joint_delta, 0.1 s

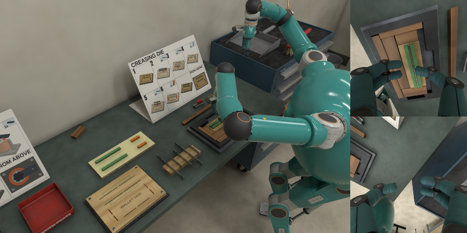R joints 116 91 -51 115 -61 113 -37, 395 -287 212, 0 0 -100, 12 -99 0, 44, tips 0 -31 130, 12 30 131, -12 30 131. L joints 122 59 -75 110 -75 92 31, 454 91 84, 0 1 -100, 67 -74 0, 24, tips 0 21 130, 12 -20 131, -12 -20 131. Torso joints 381. Base. Camera 372 1062 921, 21 -72 -66, -96 -28 -1

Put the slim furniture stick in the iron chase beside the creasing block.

R501499500501500500501499t500500500i500500500m500500500 L500501500500500500499499i500500500m500500500 B504479526
